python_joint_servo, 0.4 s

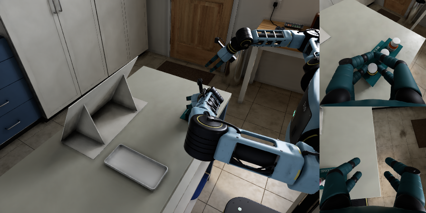R joints 54 89 -50 120 -112 67 -46, 505 -397 156, 57 -8 -82, -15 -99 0, 54, tips 19 -35 131, 19 35 131, -19 35 131, -19 -35 131. L joints 97 14 -110 100 52 -35 149, 499 -135 95, 44 -59 -68, -80 -61 0, 0, tips 19 8 128, 19 -5 126, -19 -17 131, -19 16 131. Torso joints 682. Base. Camera 269 655 757, 36 -67 -65, -89 -46 -1
right.servo_j([0.935, 1.554, -0.873, 2.101, -1.962, 1.164, -0.799])
right.gripper.move(0.054)
right.move_thumb(0.019, -0.035, 0.131)
right.move_index(0.019, 0.035, 0.131)
right.move_middle(-0.019, 0.035, 0.131)
right.move_ring(-0.019, -0.035, 0.131)
left.servo_j([1.693, 0.253, -1.924, 1.751, 0.904, -0.612, 2.593])
left.gripper.move(0.000)
left.move_thumb(0.019, 0.008, 0.128)
left.move_index(0.019, -0.005, 0.126)
left.move_middle(-0.019, -0.017, 0.131)
left.move_ring(-0.019, 0.016, 0.131)
torso.move(0.682)
base.move(0.000, 0.000, 0.000)

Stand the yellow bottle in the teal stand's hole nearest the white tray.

left.servo_j([1.691, 0.252, -1.924, 1.751, 0.902, -0.611, 2.594])
left.gripper.move(0.036)
left.move_thumb(0.019, 0.026, 0.131)
left.move_index(0.019, -0.026, 0.131)
left.move_middle(-0.019, -0.028, 0.131)
left.move_ring(-0.019, 0.028, 0.131)
